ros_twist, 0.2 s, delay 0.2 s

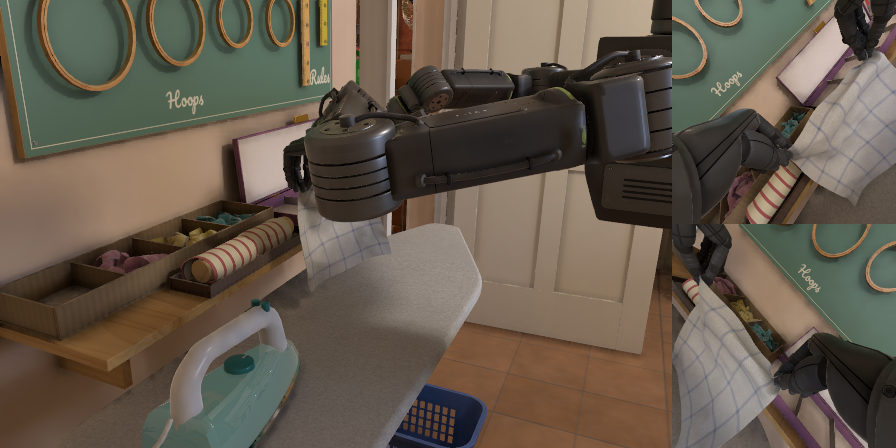R 583 -121 1128, 25 9 -97, 91 33 26, 0, tips 12 39 104, 15 44 106, 2 39 105, -11 39 102, -23 40 91. L 583 72 1120, 24 -12 -96, -91 32 -27, 0, tips 12 -41 103, 19 -45 106, 3 -37 104, -11 -39 102, -23 -39 92. Base. Camera 37 911 1366, 48 -82 -30, -87 -50 0

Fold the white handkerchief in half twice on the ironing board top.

right_twist: {linear: {x: 0.000, y: 0.000, z: 0.000}, angular: {x: 0.00, y: 0.00, z: 0.00}}
right_gripper: {position: 0.000}
right_thumb: {thumb_x: 0.000, thumb_y: 0.000, thumb_z: 0.000}
right_index: {index_x: 0.000, index_y: 0.000, index_z: 0.000}
right_middle: {middle_x: 0.000, middle_y: 0.000, middle_z: 0.000}
right_ring: {ring_x: 0.000, ring_y: 0.000, ring_z: 0.000}
right_little: {little_x: 0.000, little_y: 0.000, little_z: 0.000}
left_twist: {linear: {x: 0.000, y: 0.000, z: 0.000}, angular: {x: 0.00, y: 0.00, z: 0.00}}
left_gripper: {position: 0.000}
left_thumb: {thumb_x: 0.000, thumb_y: 0.000, thumb_z: 0.000}
left_index: {index_x: 0.000, index_y: 0.000, index_z: 0.000}
left_middle: {middle_x: 0.000, middle_y: 0.000, middle_z: 0.000}
left_ring: {ring_x: 0.000, ring_y: 0.000, ring_z: 0.000}
left_little: {little_x: 0.000, little_y: 0.000, little_z: 0.000}
cmd_vel: {linear: {x: 0.000, y: 0.000}, angular: {z: 0.00}}
